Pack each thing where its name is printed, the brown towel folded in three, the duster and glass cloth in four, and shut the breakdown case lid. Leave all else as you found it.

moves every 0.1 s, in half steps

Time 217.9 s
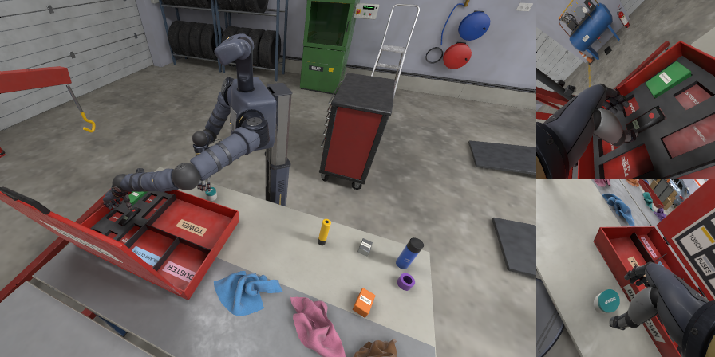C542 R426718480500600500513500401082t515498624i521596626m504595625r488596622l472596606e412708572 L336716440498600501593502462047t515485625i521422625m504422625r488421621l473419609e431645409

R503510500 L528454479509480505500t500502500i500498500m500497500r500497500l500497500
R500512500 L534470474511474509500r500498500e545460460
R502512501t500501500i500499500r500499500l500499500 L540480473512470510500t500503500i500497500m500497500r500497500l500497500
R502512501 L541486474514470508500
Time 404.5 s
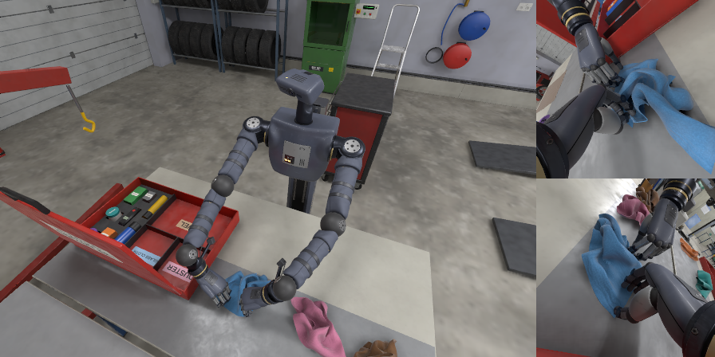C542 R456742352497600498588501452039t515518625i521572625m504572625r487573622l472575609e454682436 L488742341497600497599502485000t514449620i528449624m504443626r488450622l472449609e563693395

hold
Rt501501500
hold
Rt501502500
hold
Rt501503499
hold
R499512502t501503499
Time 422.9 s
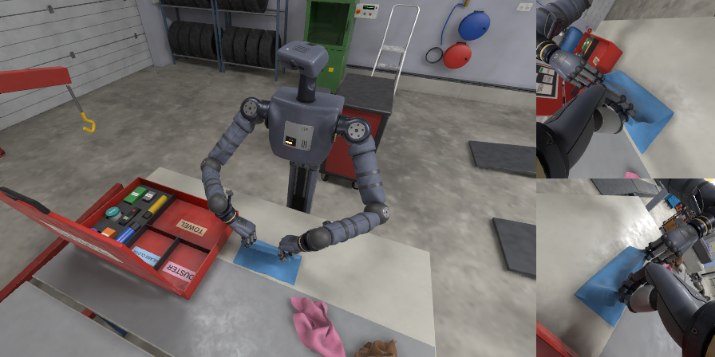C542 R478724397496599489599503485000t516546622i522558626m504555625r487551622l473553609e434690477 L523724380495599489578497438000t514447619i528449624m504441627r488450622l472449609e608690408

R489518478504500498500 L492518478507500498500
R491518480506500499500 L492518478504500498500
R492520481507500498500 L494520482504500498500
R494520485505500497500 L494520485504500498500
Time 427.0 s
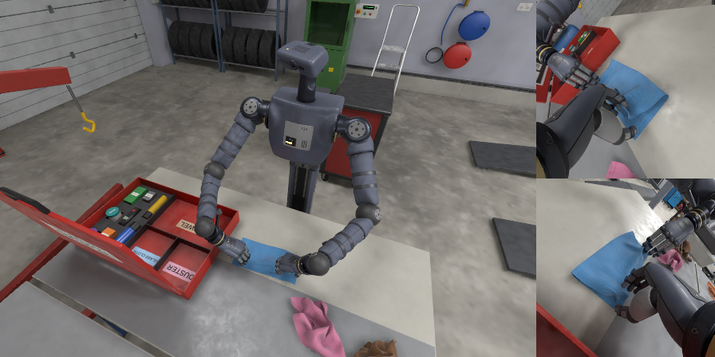C542 R470735387500600500599499485035t515522624i521572625m504572625r487572622l472574609e440687465 L525735371500600500578500438042t515479624i520421624m504423624r488428622l472425610e599689405

R493474505500502500500t500497500i500503500m500503500r500503500l500503500 L520468491500494500500t500504500i500493499
R495482509500506500500t500495500i500504500m500504500r500505500l500504500 L538462487500486500500t500504500m501496500r500496500
R499488514501508498500i500503500m500503500 L558458482500478500500t500503500i500498500r500498500l500498500
R501490518500510497500t500497500l500503500 L569456481500472500500i501501501m500501501
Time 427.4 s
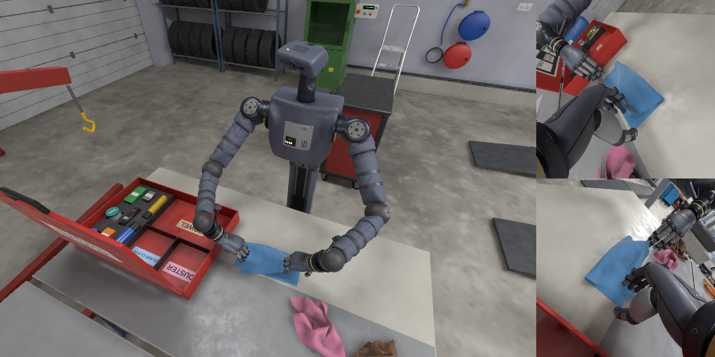C542 R469732390501600500598499481045t515517624i521577625m504577625r487578622l472579609e437687468 L534727367500600500586500448052t515483624i520416624m504417624r488423622l472421610e607687405

R502492520500510497500t500498500i500502500m500502500r500502500 L573454479500470500500t500498500i501500501m500498501
R502494520500510497500 L575454481502470501500t500490499i500505501m500501501
R502494520500510497500t500498500i500502500m500502500r500502500l500502500 L575454481500470500500t500499500i500502501m500500501
R502494520498510499500m500501500 L573454479500470500500t500496499i500505500m500503500r500501500l500501500
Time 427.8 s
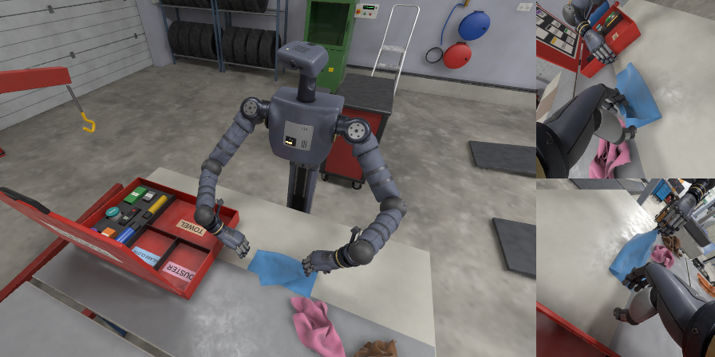C542 R470730394503600499596497473049t514515624i521579625m504579625r487579622l472582609e435689474 L551716363500600499595500469046t515479624i521419625m504417626r488422622l472420610e623683409

R502494520498510499500m500501500 L574454478500470500500t500508500i500502500m500504500r500498500l500498500
R501494518500510497500r500501500 L575454481500470500500
R501494518500510497500t501499500i500501500m500501500l500501500 L569456481500472500500
R501494514501508498500 L554466484500478500500
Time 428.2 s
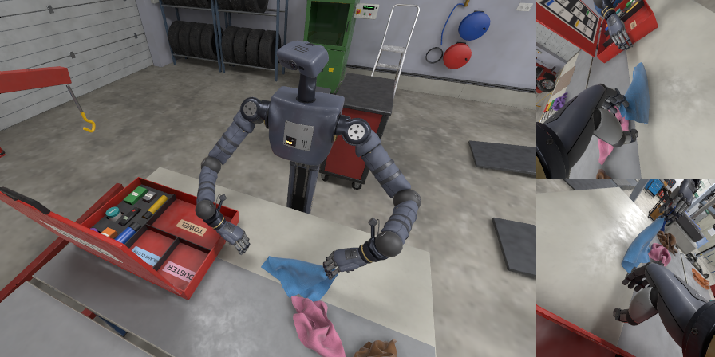C542 R470729398504600498594496466051t515514624i521580625m504580625r487580621l472583609e433691480 L566707358500600499600500491049t515485624i521421625m504421625r488421622l472418610e635678413

R502498510501504498500 L536478490501486498500
Rt500499500 L517490495501492498500
R499500502 L504498498
hold
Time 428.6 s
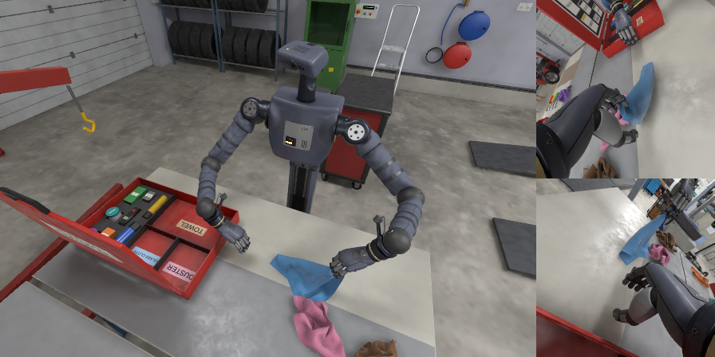C542 R470729399505600498594495465052t515513624i521580625m504580625r487580621l472583609e433691481 L569705358500600500600500496049t515486624i521421625m504421625r488421622l472418610e639675414

hold
hold
hold
hold
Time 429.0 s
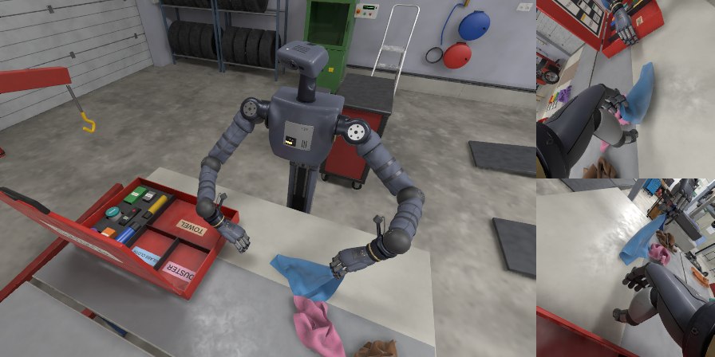C542 R470729399505600498594495465052t515513624i521580625m504580625r487580621l472583609e433691481 L570705358500600500600500496049t515486624i521421625m504421625r488421622l472418610e639675414

hold
Lt500499500i500501500m500501500r500501500l500499499
R500494500 Ll500501499
R498486499 L499498502t500496500i500504500m500504500r500504500l500502500
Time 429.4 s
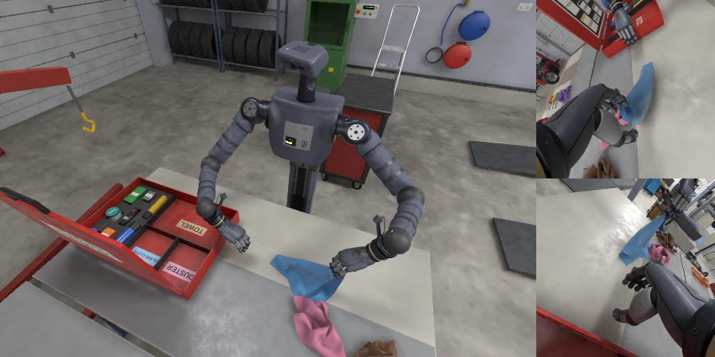C542 R470728399505600498594495465052t515513624i521580625m504580625r487581621l472583609e433691481 L569705358500600500600500496048t515485624i521422625m504421625r488421622l472419609e639675414

R498474499 L496494502i500502500m500501500r500506500l500507500
R500464497500502500500 L495492503t500492500i500504500m500502500
R498460496501506498500 L495490506t500496500i500505500m500505500r500506500l500505500
R497460495501508496500 L494490508t500493500i500508500m500510500r500509500l500508500
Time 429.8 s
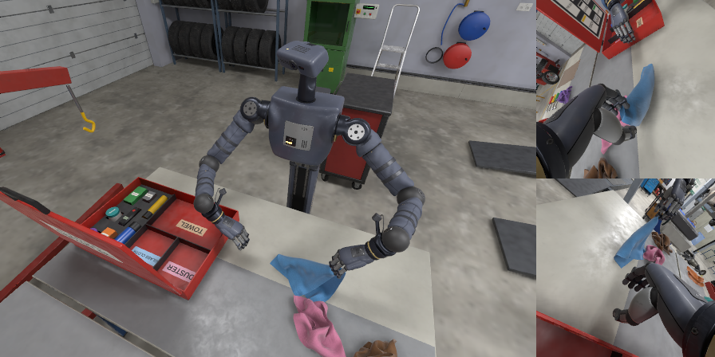C542 R470720398505600499592494462052t515513624i521580625m504580625r487581621l472583609e431689480 L568703359500600500600500496036t515478624i521428625m504426626r488429622l472426609e639675414

R495466496502514491500 L492488507t500490500i500512500m500512500l500511500
R494474495503522487500 L492486507t500490500i500512500m500513499r500508500l501508500
R494482495504528485500 L489482507499500502500t500490500i500511500m500511499r500506500l501505500
R494488495504530485500 L484476507496502502500t500497500i500505500m500505500r500506500l500505500
